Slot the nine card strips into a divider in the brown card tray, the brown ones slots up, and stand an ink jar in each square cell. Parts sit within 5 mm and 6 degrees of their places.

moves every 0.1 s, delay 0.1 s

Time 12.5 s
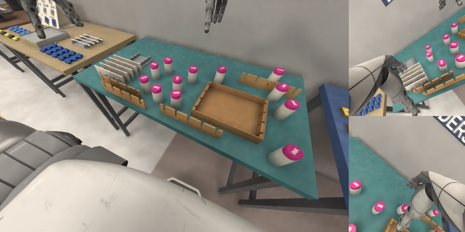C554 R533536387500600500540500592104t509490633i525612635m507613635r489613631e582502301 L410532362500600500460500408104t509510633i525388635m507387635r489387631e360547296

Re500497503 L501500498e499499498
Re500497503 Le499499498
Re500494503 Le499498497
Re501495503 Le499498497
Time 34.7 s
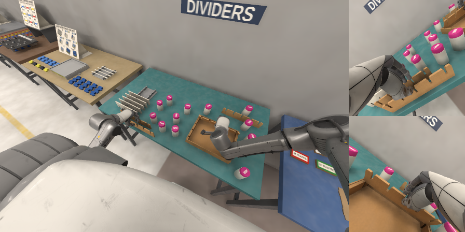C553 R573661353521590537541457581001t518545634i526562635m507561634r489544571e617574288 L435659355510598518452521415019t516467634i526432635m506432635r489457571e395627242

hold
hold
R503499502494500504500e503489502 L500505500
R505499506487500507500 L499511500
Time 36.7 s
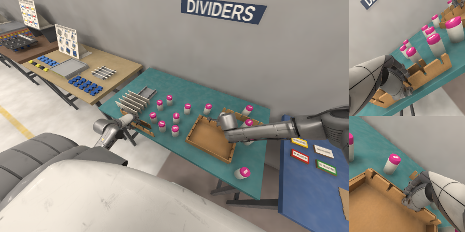C553 R575668358501600502545498589001t518545633i526562635m507562634r489544571e619564290 L435669355511598518452521415019t516467634i526432635m506432635r489457571e397628240

Lt501495500i500503500
Lt501492499i500504500m500505499
Lt502491498m500505498
Lt501492499i499505499m500505498
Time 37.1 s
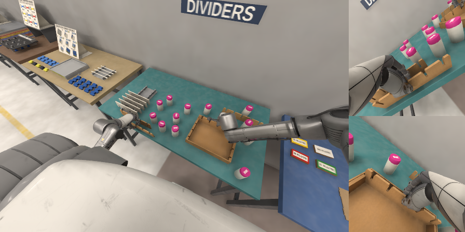C553 R575668358501600502545498589001t518545633i526562635m507562634r489544571e619564290 L435669355510598518452521415009t517461634i526436635m506436635r489457571e397628240

Lt501494499i499506498m500505498
Lt502492499
Lt502489497i499506498m500505499
Lt502488496
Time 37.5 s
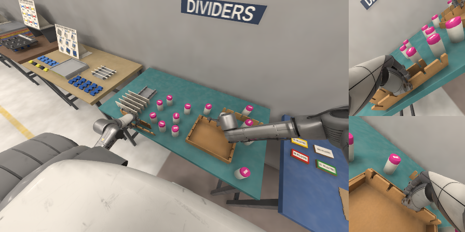C553 R575668358501600502545498589001t518545633i526562635m507562634r489544571e619564290 L435669355510598518452521415002t517457634i525439635m507440634r489457571e397628240

Li498506498m499505498
Lm499506497
R500500499t500501500i499495499m500497499
Ri500498500m500499500 L501497499
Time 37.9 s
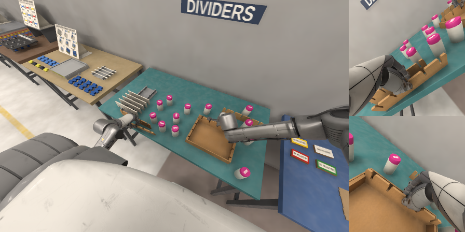C553 R575668358501600502545498589001t518545633i526562635m507562634r489544571e619564290 L435669355510598518452521415001t517456634i525438635m506440634r489457571e397628240

Rt500500499i500501500m500501500 L501493499
Rt500501499 L500483499
Rt500500499i500502500m500502500 L500473499
R500499499 L502461499e492496508
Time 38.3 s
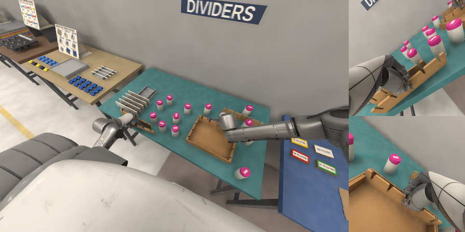C553 R575668358501600502545498589003t517543633i526563636m507563634r489544571e619564290 L435666355510598518452521415001t517456634i524438635m506440634r489457571e396628241

R500498499t500497500i500503500m500503500 L504454499e491495512
R501497499t499496500i500504500m500503500 L508455500e492497516
R501496498t499495501i500503500m500502500 L513462501
R501488498t499495501i500501500 L520467503
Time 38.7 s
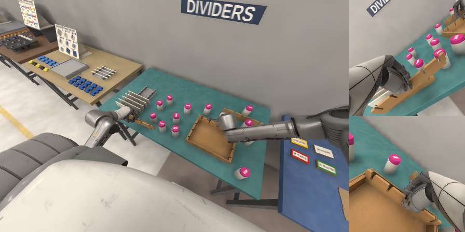C553 R575668358501600502545498589009t517541633i526566636m507566634r489544571e619564290 L436649355510598518452521415001t517456634i524438635m506440634r489457571e392626244

R501478499t499496501i500499500e503483501 L526471504501500500500
R503471500m500500501e506474500 L536482505
R507470501t500498500e507476498 L545493506502501499500
R521475505499501501500e511478493 L553499506
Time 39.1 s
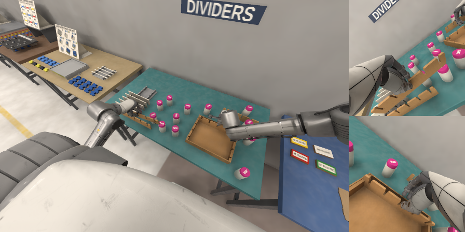C554 R576662358501600503545497589014t516536634i526567636m507566635r489544571e621558290 L444639357510598519452522415001t517456634i524438635m506440634r489457571e395629254

R535480511499502501500e512479491 L556500505502500499500
R545486514e513484489 L558502503502500499500
R549488515500502500500m500501500e512487489 L558502502502500499500
R550489515 L558501500502501499500
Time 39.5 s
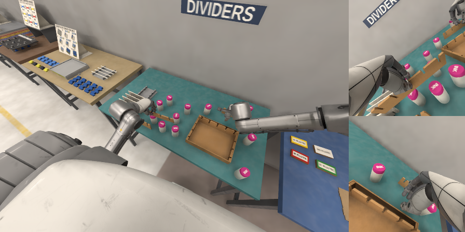C554 R588652362500600502547499588015t516535634i526566636m507566636r489544571e626549286 L469639360512597521452524416001t517456634i524438635m506440634r489457571e412638263

R550490516500502500500 L557502498502500498500
R550490516499502500500 L557502496502500498500e539508511
R549490516499502500500 L557502495502500499500e528504516
R548491515500502500500 L556502494502501499500e519501521
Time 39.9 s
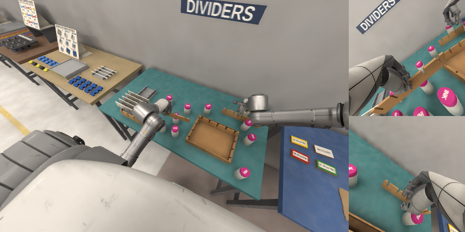C554 R606649369500600501549499587016t516535634i526566636m507567636r489544571e629545282 L490640361513596523453527416001t517456634i524438635m506440634r489457571e430643267

R543492514 L555503492502501498500e517500523
R533493511 L555503490502500498500e513497528
R522494507500501500500 L555502488502500499500e517496528
R511496503 L554502487502500499500e519495530
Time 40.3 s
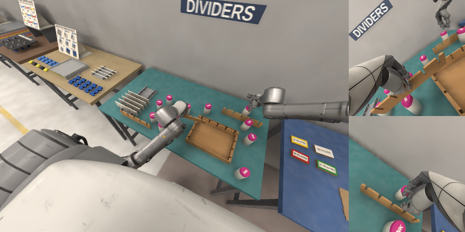C554 R626645376499600500550501586016t516535634i526566636m507567636r489544571e630543281 L517641358514595526453530417001t517456634i524438635m506440634r489457571e437643277

L553503485502501498500e519494532
L546504486502501498500e519494527
R498498499 L540505487e517492525
L538511486501500498500e516491526
